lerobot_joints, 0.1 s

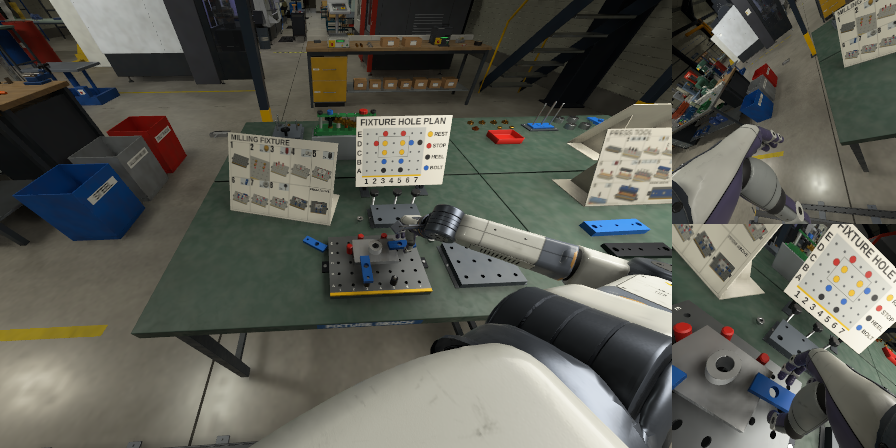R joints -31 69 12 122 33 -59 60, 422 -442 930, 2 3 -100, 92 -39 0, 44, tips 15 17 124, 24 76 126, 6 76 125, -10 40 64, -22 39 59. L joints -9 75 46 119 80 -94 18, 412 464 1216, 0 0 -100, -100 0 0, 96, tips 15 12 123, 21 -106 124, 4 -106 125, -13 -107 122, -28 -104 102. Torso joints 784. Base. Head -28 47. Camera 121 -37 1496, 61 -32 -73, -47 -88 0
{"right_j1.pos": -31.5, "right_j2.pos": 69.1, "right_j3.pos": 12.0, "right_j4.pos": 122.2, "right_j5.pos": 33.0, "right_j6.pos": -58.8, "right_j7.pos": 60.1, "right_grip.pos": 46, "right_thumb_x.pos": 14.9, "right_thumb_y.pos": 16.8, "right_thumb_z.pos": 124.2, "right_index_x.pos": 23.7, "right_index_y.pos": 76.4, "right_index_z.pos": 125.6, "right_middle_x.pos": 5.9, "right_middle_y.pos": 76.0, "right_middle_z.pos": 124.9, "right_ring_x.pos": -10.2, "right_ring_y.pos": 40.4, "right_ring_z.pos": 64.5, "right_little_x.pos": -21.7, "right_little_y.pos": 39.4, "right_little_z.pos": 58.8, "left_j1.pos": -8.5, "left_j2.pos": 74.6, "left_j3.pos": 45.7, "left_j4.pos": 119.0, "left_j5.pos": 80.2, "left_j6.pos": -94.4, "left_j7.pos": 17.6, "left_grip.pos": 100, "left_thumb_x.pos": 15.0, "left_thumb_y.pos": 12.0, "left_thumb_z.pos": 123.1, "left_index_x.pos": 21.1, "left_index_y.pos": -105.7, "left_index_z.pos": 124.2, "left_middle_x.pos": 4.0, "left_middle_y.pos": -106.2, "left_middle_z.pos": 125.3, "left_ring_x.pos": -12.6, "left_ring_y.pos": -106.9, "left_ring_z.pos": 121.5, "left_little_x.pos": -28.2, "left_little_y.pos": -104.4, "left_little_z.pos": 102.2, "t1.pos": 784.3, "forward.pos": 0.0, "left.pos": 0.0, "turn_left.pos": 0.0, "pan.pos": -27.8, "tilt.pos": 46.6}

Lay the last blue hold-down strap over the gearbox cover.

{"right_j1.pos": -31.4, "right_j2.pos": 70.9, "right_j3.pos": 15.0, "right_j4.pos": 124.5, "right_j5.pos": 35.8, "right_j6.pos": -62.3, "right_j7.pos": 60.8, "right_grip.pos": 46, "right_thumb_x.pos": 15.0, "right_thumb_y.pos": 16.9, "right_thumb_z.pos": 124.2, "right_index_x.pos": 23.3, "right_index_y.pos": 77.2, "right_index_z.pos": 125.5, "right_middle_x.pos": 5.9, "right_middle_y.pos": 75.9, "right_middle_z.pos": 124.8, "right_ring_x.pos": -10.2, "right_ring_y.pos": 40.4, "right_ring_z.pos": 65.0, "right_little_x.pos": -20.7, "right_little_y.pos": 39.4, "right_little_z.pos": 59.7, "left_j1.pos": -8.6, "left_j2.pos": 74.5, "left_j3.pos": 45.7, "left_j4.pos": 119.0, "left_j5.pos": 80.1, "left_j6.pos": -94.4, "left_j7.pos": 17.5, "left_grip.pos": 100, "left_thumb_x.pos": 15.0, "left_thumb_y.pos": 11.9, "left_thumb_z.pos": 123.1, "left_index_x.pos": 21.1, "left_index_y.pos": -105.6, "left_index_z.pos": 124.2, "left_middle_x.pos": 4.0, "left_middle_y.pos": -106.2, "left_middle_z.pos": 125.3, "left_ring_x.pos": -12.6, "left_ring_y.pos": -106.9, "left_ring_z.pos": 121.5, "left_little_x.pos": -28.2, "left_little_y.pos": -104.4, "left_little_z.pos": 102.2, "t1.pos": 785.1, "forward.pos": 0.0, "left.pos": 0.0, "turn_left.pos": 0.0, "pan.pos": -27.7, "tilt.pos": 46.6}
